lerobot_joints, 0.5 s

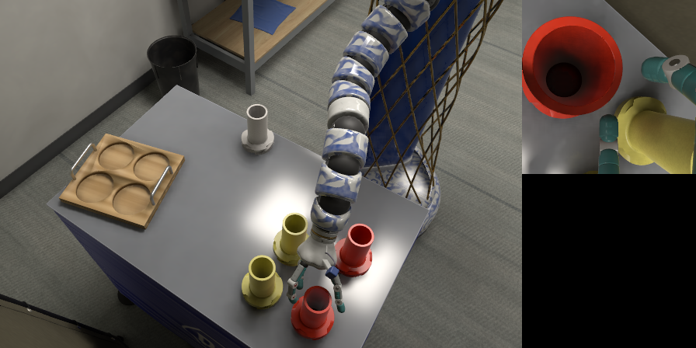R joints 3 6 24 18 34 -19 106, 767 -606 133, 56 -31 -77, -50 -87 0, 93, tips 0 -89 145, 33 18 146, -33 19 147. Torso joints 830. Camera 1090 -746 1115, -57 7 -82, 13 99 -1
{"j1.pos": 2.8, "j2.pos": 6.1, "j3.pos": 23.5, "j4.pos": 17.7, "j5.pos": 34.3, "j6.pos": -18.7, "j7.pos": 105.9, "grip.pos": 66, "thumb_x.pos": 0.0, "thumb_y.pos": -88.7, "thumb_z.pos": 144.6, "index_x.pos": 32.5, "index_y.pos": 18.4, "index_z.pos": 146.4, "middle_x.pos": -33.0, "middle_y.pos": 18.8, "middle_z.pos": 146.8, "t1.pos": 829.8}

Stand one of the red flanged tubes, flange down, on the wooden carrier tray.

{"j1.pos": 1.1, "j2.pos": 6.5, "j3.pos": 22.4, "j4.pos": 15.9, "j5.pos": 32.6, "j6.pos": -16.9, "j7.pos": 103.7, "grip.pos": 66, "thumb_x.pos": 0.0, "thumb_y.pos": -88.7, "thumb_z.pos": 144.6, "index_x.pos": 32.6, "index_y.pos": 18.3, "index_z.pos": 146.3, "middle_x.pos": -32.7, "middle_y.pos": 18.7, "middle_z.pos": 146.8, "t1.pos": 829.9}
